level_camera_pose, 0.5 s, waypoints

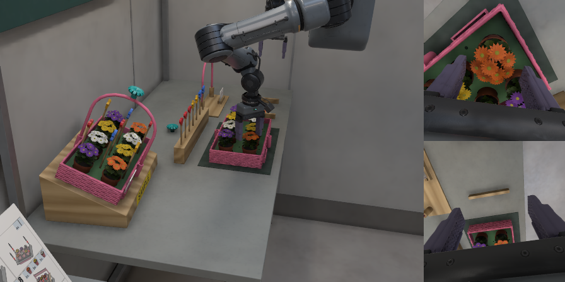R 286 552 2057, 0 100 0, 98 0 -20, 93. L 156 720 1559, 0 100 0, -85 0 -52, 80. Base. Camera 834, 1 43 90, 100 -3 0
R571638764500600500598500480093 L539680640500600500415500448080 B500500500

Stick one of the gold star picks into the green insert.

L520663655500600500404500472040
